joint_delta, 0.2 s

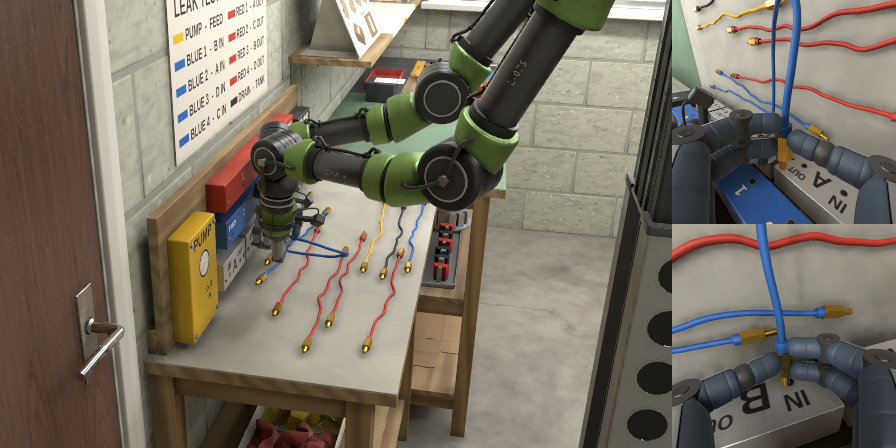R joints -6 27 48 -27 -73 -75, 631 -180 906, 12 26 -96, -2 97 26, 5, tips 0 -11 127, 12 11 130, -12 12 132. L joints -22 18 70 3 -83 -70, 548 -76 982, 2 -71 -71, 8 71 -70, 4, tips 0 11 126, 12 -10 131, -12 -11 130. Torso joints 837. Base. Camera 187 1257 1614, 18 -90 -40, -98 -21 2

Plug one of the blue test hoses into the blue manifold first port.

R502490522492519518495t500510493i500490495m500489493 L500502496500501500496t500491495i500509495m500509495 B500500500
